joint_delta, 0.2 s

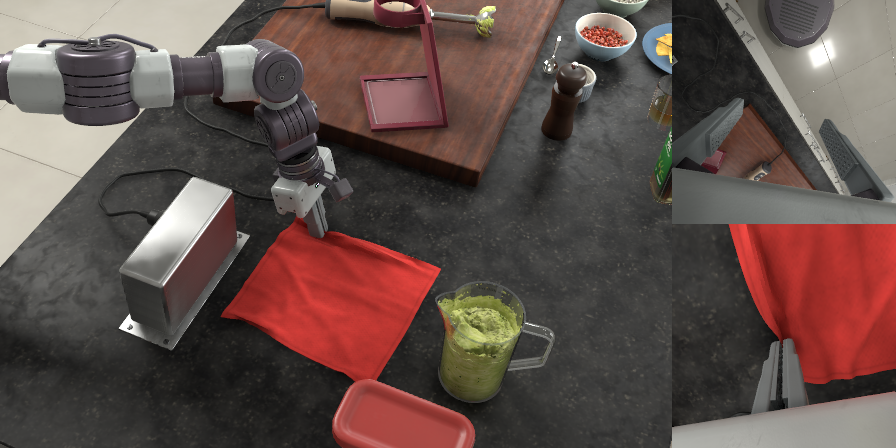R joints 100 36 -119 43 -71 11 -33, 650 -483 -2, 17 -17 -97, -74 -67 -1, 2. L joints 159 -4 -134 87 -39 70 -173, 446 -14 317, 0 0 -100, 0 100 0, 104. Torso joints 690. Camera 325 -1323 1025, 26 62 -74, 93 -36 2

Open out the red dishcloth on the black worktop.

R512502501506489499499498 L501501500501500500500500
